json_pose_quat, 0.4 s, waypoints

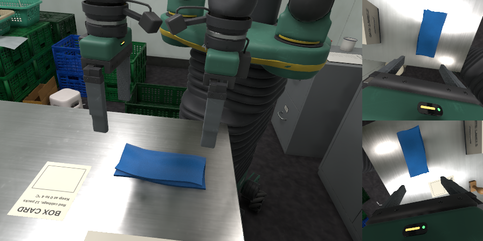R 576 -1 148, 0 0 -100, 90 45 0, 110. L 489 166 148, 0 -1 -100, -89 -45 0, 110. Camera 863 339 407, -71 -45 -54, -58 81 8
{"right": {"position": [0.576, -0.001, 0.148], "rotation": [0.000, 0.526, 0.850, 0.000], "gripper": 0.110}, "left": {"position": [0.489, 0.166, 0.148], "rotation": [0.002, 0.851, -0.526, 0.004], "gripper": 0.110}}

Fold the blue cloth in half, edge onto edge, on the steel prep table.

{"right": {"position": [0.575, -0.003, 0.151], "rotation": [-0.001, 0.526, 0.850, -0.003]}, "left": {"position": [0.487, 0.167, 0.151]}}
